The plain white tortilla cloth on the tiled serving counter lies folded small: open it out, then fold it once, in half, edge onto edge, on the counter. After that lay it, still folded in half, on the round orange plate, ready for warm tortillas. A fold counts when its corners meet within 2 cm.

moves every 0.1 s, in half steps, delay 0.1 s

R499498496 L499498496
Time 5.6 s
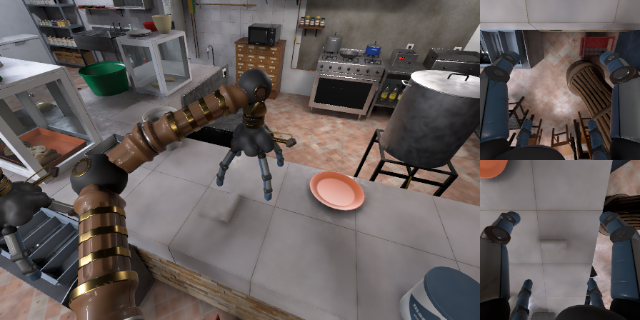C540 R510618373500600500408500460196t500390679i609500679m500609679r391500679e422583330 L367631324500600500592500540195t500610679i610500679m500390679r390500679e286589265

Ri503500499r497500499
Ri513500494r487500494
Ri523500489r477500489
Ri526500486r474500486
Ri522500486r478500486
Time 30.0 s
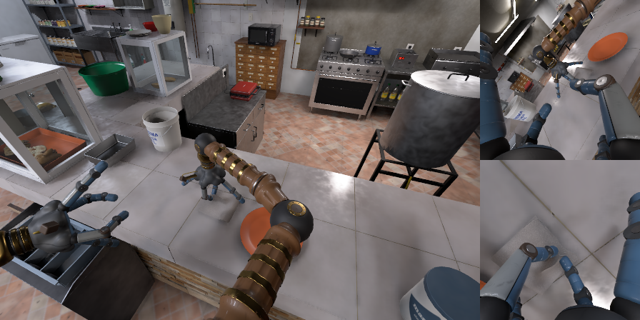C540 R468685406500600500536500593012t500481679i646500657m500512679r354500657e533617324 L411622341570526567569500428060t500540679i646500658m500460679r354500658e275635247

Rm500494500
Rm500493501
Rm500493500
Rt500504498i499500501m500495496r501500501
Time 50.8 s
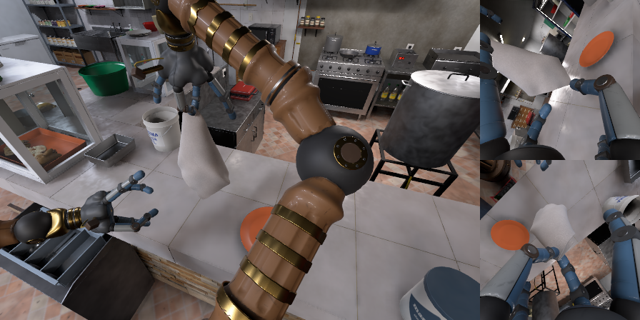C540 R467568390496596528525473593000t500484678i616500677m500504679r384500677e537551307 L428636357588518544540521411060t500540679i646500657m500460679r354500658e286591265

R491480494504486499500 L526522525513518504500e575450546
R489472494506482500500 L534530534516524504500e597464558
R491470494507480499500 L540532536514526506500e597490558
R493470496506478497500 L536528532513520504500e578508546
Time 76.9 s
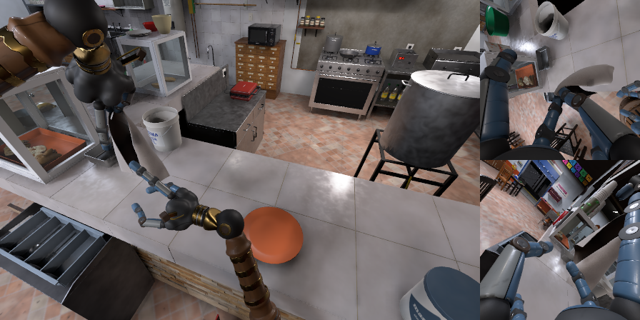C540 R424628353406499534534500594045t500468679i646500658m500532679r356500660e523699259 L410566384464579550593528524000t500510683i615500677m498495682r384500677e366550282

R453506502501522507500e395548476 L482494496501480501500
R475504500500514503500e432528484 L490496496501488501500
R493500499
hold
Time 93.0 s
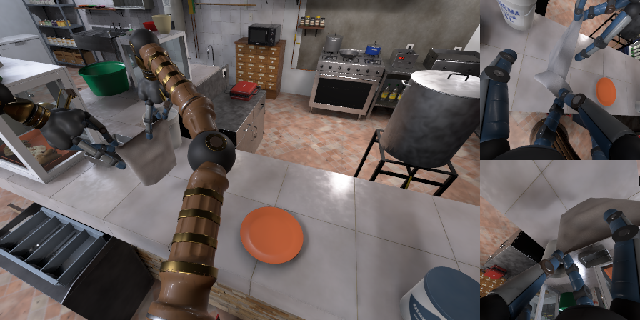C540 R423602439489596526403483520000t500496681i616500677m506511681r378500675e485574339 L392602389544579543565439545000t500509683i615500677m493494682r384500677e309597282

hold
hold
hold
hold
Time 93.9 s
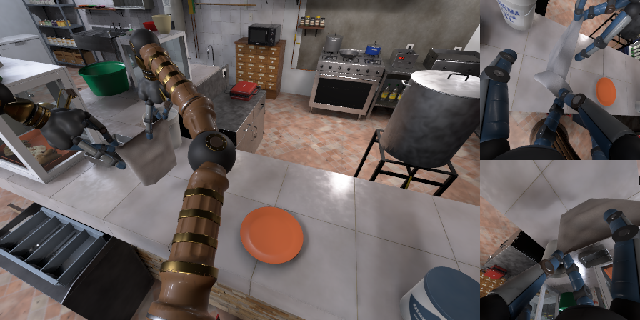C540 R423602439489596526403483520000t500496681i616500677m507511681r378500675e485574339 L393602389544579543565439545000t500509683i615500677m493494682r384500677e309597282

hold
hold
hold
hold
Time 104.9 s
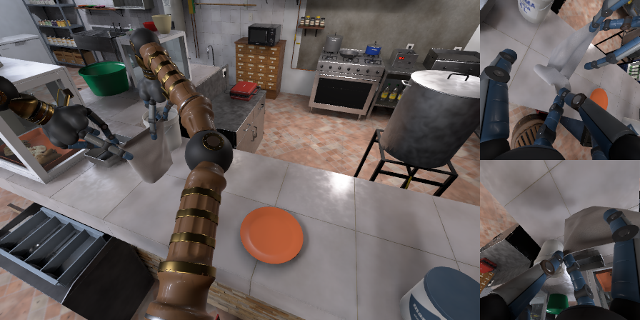C540 R423602440489596525401488504000t500497680i616500677m510511681r378500675e483574339 L393601390539581544547442566000t500510683i615500677m495496681r384500677e313593283

R499498496501478493500e472494500 L500494500489468494500
R497498494501478493500 L500492500487468496500
R497494494501482493500 L500490500487468493500
R500498494501484493500 L501494499487470490500
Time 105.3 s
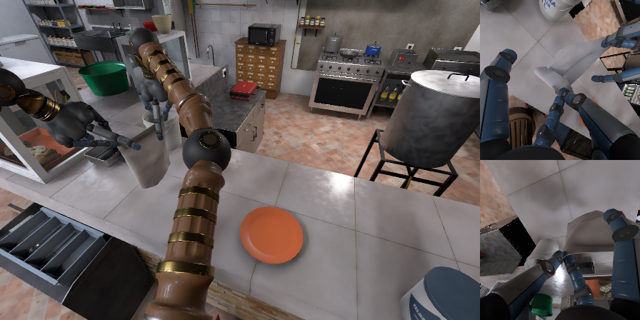C540 R423602439491596524401494486000t500498680i616500677m510511680r377500675e482572339 L393600392531584544525447581000t500510683i615500677m494496681r384500677e317590285

R499498496501488496500 L500496500489470492500
R499498496501492496500 L500496497489468492500
L499496496490468490500
R499498493500498500500t500515492 L499498496491468489500
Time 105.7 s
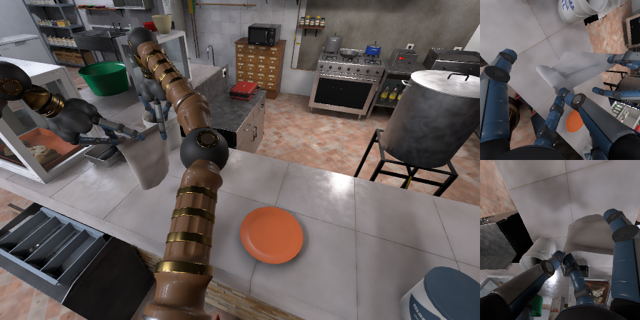C540 R423602440492597524403498477000t500498680i616500677m510511680r378500675e481572339 L393600392527586543500455589000t500510683i615500677m494496681r384500677e320587286

L499498496491468489500
L499498496491470489500
L499498496490470487500
L500498494490468487500
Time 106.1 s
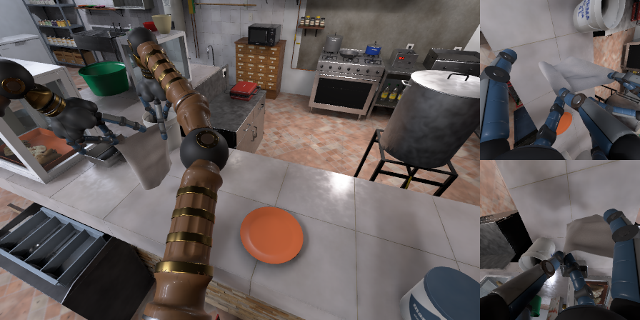C540 R423602439492597524403498476000t500498680i616500677m511511680r378500675e481572339 L393600392524587543474463589000t500510683i615500677m493496681r384500677e321586286

R499498496 L500496494491468489500
L499496496493468487500
L499498496491470486500
L499498496490470487500e517508505
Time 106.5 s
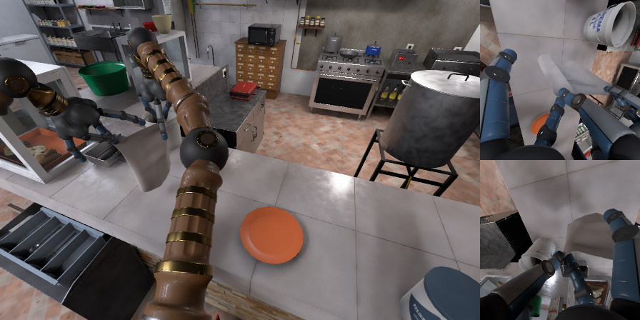C540 R423602439492597524403498476000t500499680i616500677m511511680r378500675e481572339 L393600392522588543449473582000t500510683i615500677m492496681r384500677e323586287

L499498496493468487500
L500500494493468487500
L499500493491470486500
L499498493491470486500
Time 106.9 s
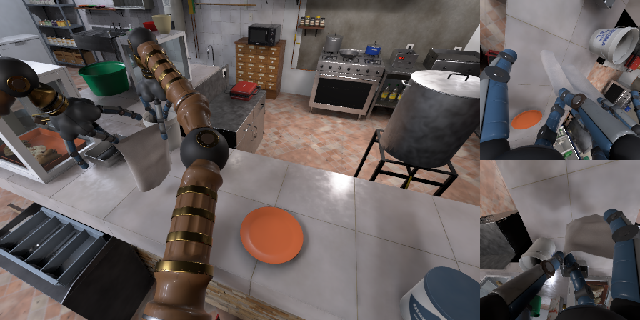C540 R423602440492597524403498476000t500499680i616500677m511511680r378500675e481572339 L393600392520588542428484568000t500509683i615500677m491497681r384500677e324587287

L499500493493468485500
L500500494493468485500
L499500493494470486500
L499500493494470486500
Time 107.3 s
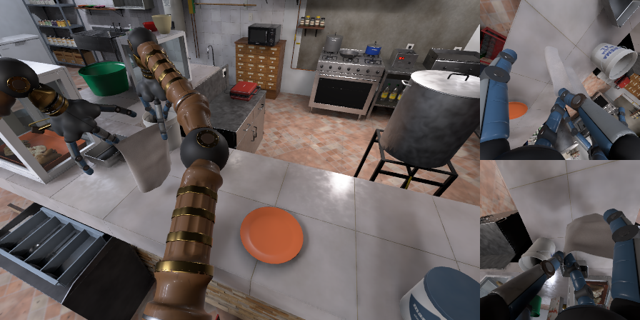C540 R423602439492597524403498476000t500499680i616500677m511511680r378500675e481572339 L393601392521588542411499546000t500509682i615500677m491497680r384500677e324588288

L499500493493472487500
L500498494493474487500
L500498494497484492500
hold
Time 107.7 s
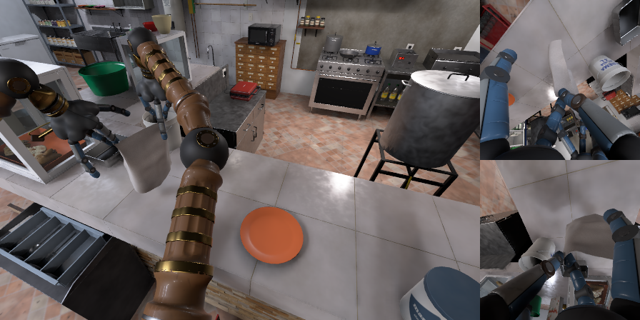C540 R423602439492597524403498476000t500499680i616500677m512511680r378500675e481572339 L393601391521588542404510526000t500509682i615500677m490497680r384500677e324589288

L497498494500500500500
hold
hold
hold
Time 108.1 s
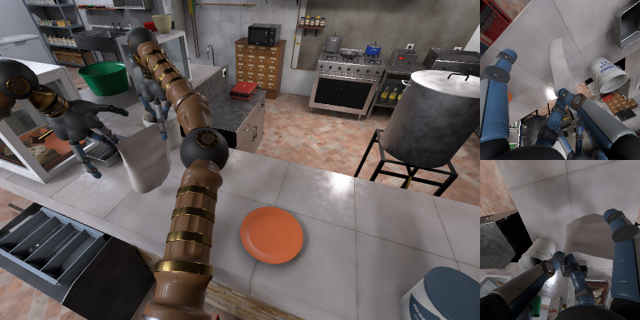C540 R423602439492597524403498476000t500499680i616500677m512511680r378500675e481572339 L393601391521588542404510525000t500508682i615500677m490497680r384500677e324589288

L501498496
L503498497
hold
hold
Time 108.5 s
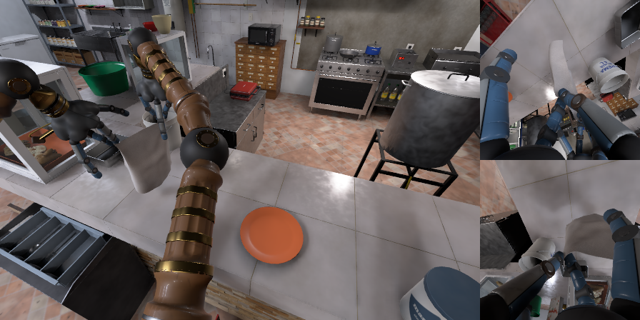C540 R423602439492597524403498476000t500499680i616500677m513511680r378500675e481572339 L394601391521588542404510525000t500508682i615500677m490497680r384500677e324589288

hold
hold
hold
R500504494500514503500 L497506489499504504500
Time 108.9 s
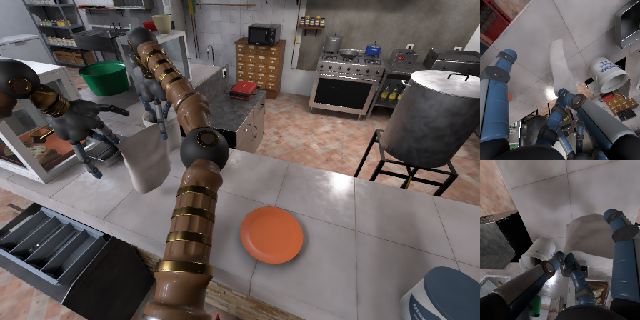C540 R423602439492597524403498476000t500500679i616500677m513511680r378500675e481572339 L394601391521588542404510525000t500508682i615500677m490497680r384500677e324589288

R501510496497528506500 L494514483499506507500
R500514497496530507500 L493516482497506509500
R499512496496530507500 L491516483497508509500
R500512497497532506500 L493516482497508509500
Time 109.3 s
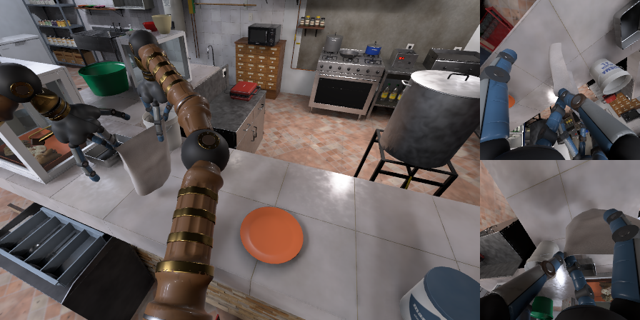C540 R424605440492597523400494492000t500500679i616500677m513511680r378500675e481573339 L393604389518590540404506529000t500509682i615500677m490497680r384500677e323589288

R500510497497530506500 L493516482497506509500
R501506496499518504500 L496508487497504506500
L496502493
Le510508504
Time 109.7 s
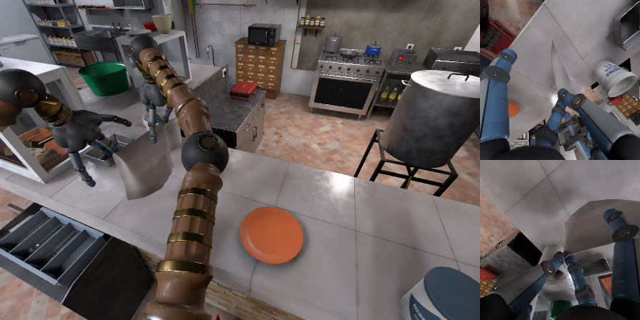C540 R424607440493597522401490513000t500500679i616500677m513511680r378500675e481575340 L392607387515591538406502533000t500508682i615500677m488497680r384500677e323590287

hold
hold
hold
hold
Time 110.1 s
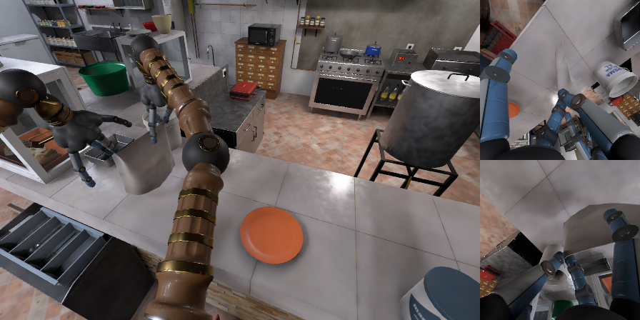C540 R424607440493597522401489513000t500500679i616500677m513511680r378500675e481575340 L392608387515592538406502533000t500507682i615500677m488497680r384500677e323591288

hold
hold
hold
hold
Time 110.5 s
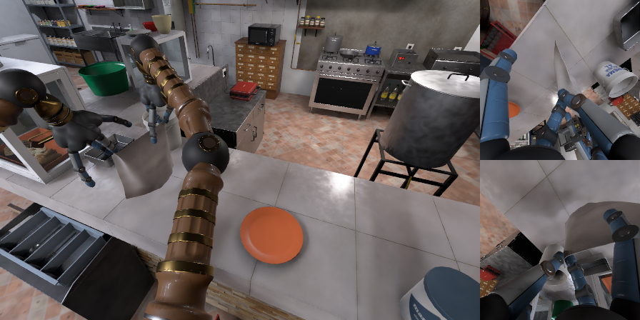C540 R424607440493597522401489513000t500500679i616500677m513511680r378500675e481575340 L392608387515592538406502533000t500507682i615500677m488497680r384500677e323591288

hold
hold
hold
hold
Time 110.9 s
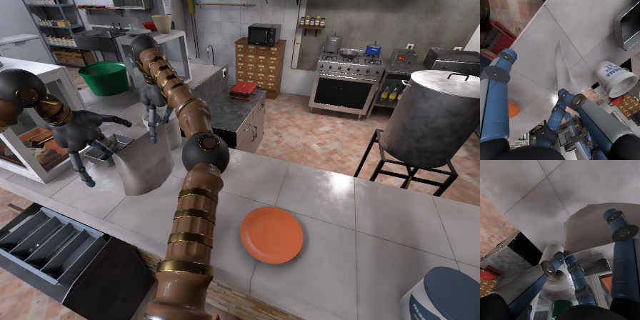C540 R424607440493597522401489513000t500500679i616500677m513511680r378500675e481575340 L392608387515592538406502533000t500507682i615500677m488497680r384500677e323591288

hold
hold
hold
hold
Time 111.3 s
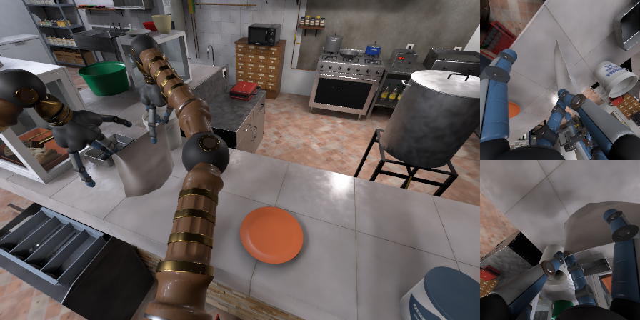C540 R424607440493597522401489513000t500500679i616500677m513511680r378500675e481575340 L392608387515592538406502533000t500507682i615500677m488497680r384500677e323591288

hold
hold
hold
hold
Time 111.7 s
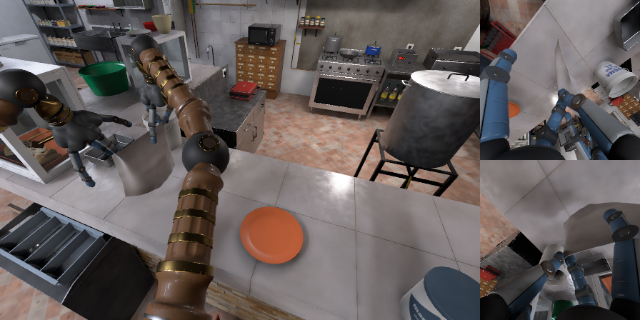C540 R424607440493597522401489513000t500500679i616500677m513511680r378500675e481575340 L392608387515592538406502533000t500507682i615500677m488497680r384500677e323591288

hold
hold
hold
hold
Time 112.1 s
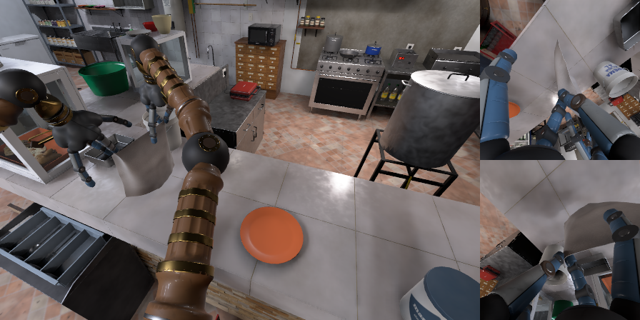C540 R424607440493597522401489513000t500500679i616500677m513511680r378500675e481575340 L392608387515592538406502533000t500507682i615500677m488497680r384500677e323591288

hold
R500500497 L499498496500498500500
R504514499500500500500 L504514499497492500500
R508530500497500500500e487512504 L508530500493484499500
R516540501494502500500e487516504 L516540501489478500500
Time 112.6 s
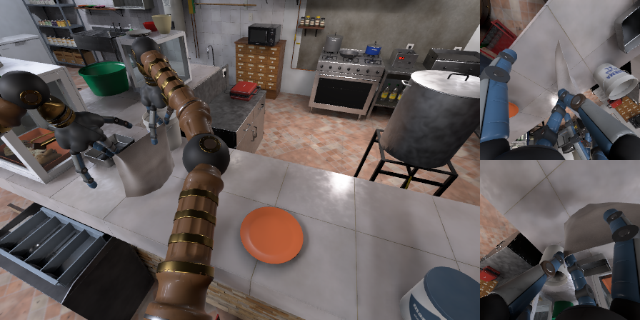C540 R424610440493597522401489514000t500500679i616500677m513511680r378500675e482576340 L392610387513592537404502529000t500507682i615500677m488497680r384500677e324591288

R520542497494502500500e494522506 L520542497490476502500
R531542486494502500500 L531542486490478504500
R541540476494504500500 L541540476489480506500
R546538470493504501500 L546536470489482506500
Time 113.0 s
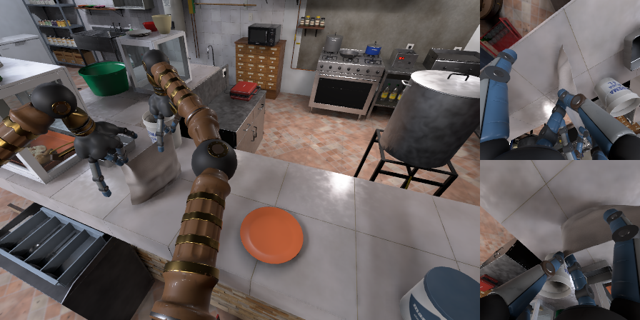C540 R430620439493598517402490517000t500500679i616500677m513511680r378500675e486581341 L398620386506595530401502512000t500507681i615500677m487497680r384500677e331594290

R546538467493502501500 L546538467490484507500
R546542467493500501500 L545542468492486509500
R546546470494500503500 L544544470492488509500
R545546471494500503500e547534490 L544546470492488509500
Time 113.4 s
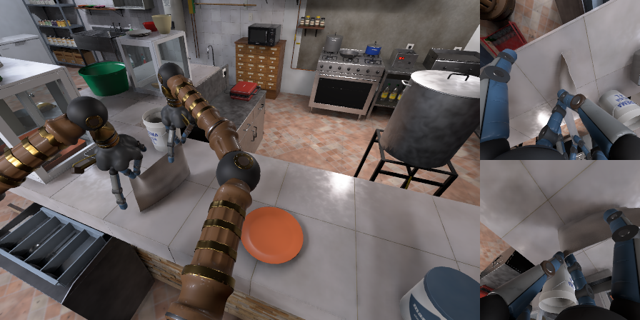C540 R441631432492599513402489519000t500500679i616500677m513511680r378500675e503591338 L410631379496597523400496498000t500506681i615500677m487497680r384500677e342597293

R544546470494498503500e545532488 L545546468492490509500e545498505
R545546468494498503500e542536488 L542548468493490510500e544496504
R545548468494500503500e542536485 L542544468494490509500
R546548470494500503500e538538484 L544546470493490507500
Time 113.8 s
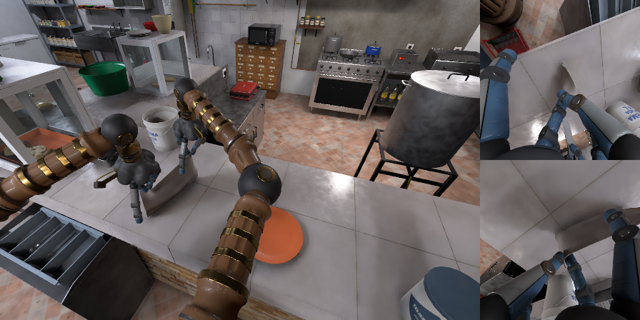C540 R451642425490599509403488519000t500500679i616500677m513511680r378500675e516598335 L420642373488598517401489490000t500505681i615500677m487497680r384500677e351597294

R545546471496498504500 L544548470490492507500
R544548470496498504500 L544548470490494507500
R545544471496498504500 L545542471492494506500
R545548468497500506500 L544548470492494506500
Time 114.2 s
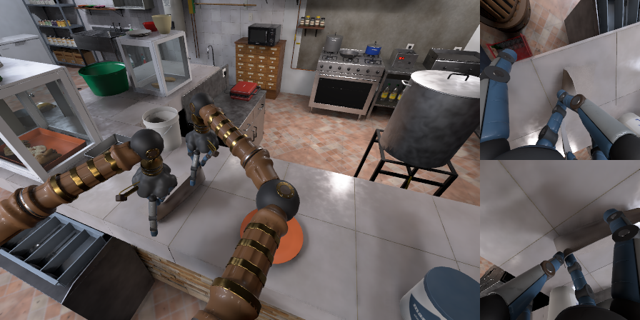C540 R460652420487599506403486519000t500500679i616500677m513511680r378500675e524605331 L429652368482598510402484486000t500505681i615500677m487497680r384500677e360601295

R544546470499500504500e538534476 L542548468493496504500
R544546470497498503500 L542546468493496504500
R544546470497498503500 L541548470492494506500
R542544471499500504500 L542546471492496503500
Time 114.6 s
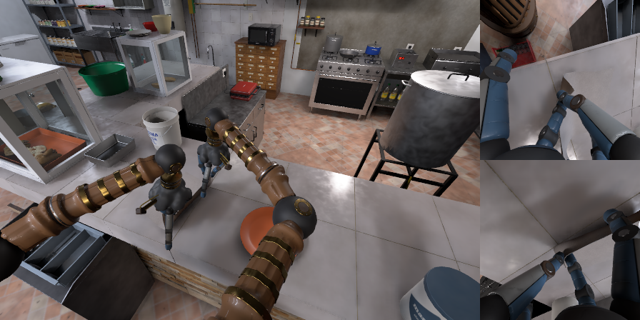C540 R470663414484599505403483519000t500500679i616500677m513511680r378500675e534613324 L438663361478597503404479483000t500504680i615500677m486497680r384500677e370606295

R541540473499500504500 L541540473494498503500
R538534473 L535534473496498504500
R534528474499500501500 L534528474
R534526474e521520476 L534526474497500500500
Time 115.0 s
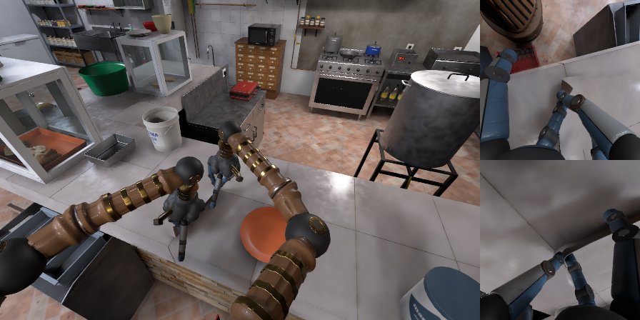C540 R480673408481598504404481519000t500501679i616500677m514510680r378500675e544623315 L449673355475597498405475482000t500504680i615500677m486498680r384500677e383611293

R535526476499500501500e521518476 L531528474
R532526478e518520476 L532528476
R529526479501500501500e517522477 L529526479500500500500
R522522483 L524522481
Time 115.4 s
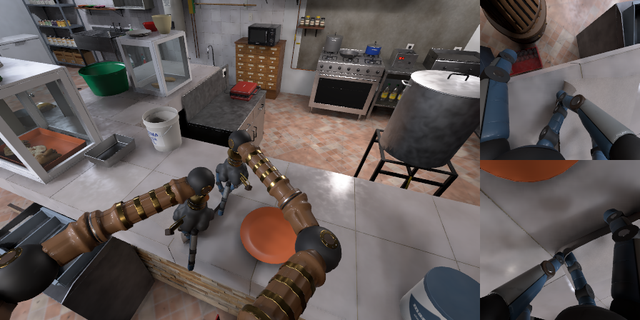C540 R487678404480598504404480519000t500501679i616500677m514510680r378500675e548626310 L455679351475597496405474482000t500503680i615500677m485499679r384500677e388613291

R517518486 L515520484500500500500
R507510490
L500500494t500492496
R497498497 Lt500495498
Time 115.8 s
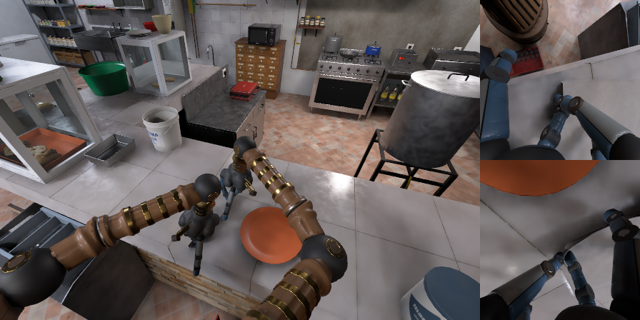C540 R490682402480598504404479519000t500501679i616500677m515509679r378500675e551629306 L458682349474597496405474482000t500494675i615500677m486510673r384500677e391615290

hold
Lt500494497
hold
Rt500509495i502500500m488482489r497500498 Lt500496498i502500499m509507496r499500499
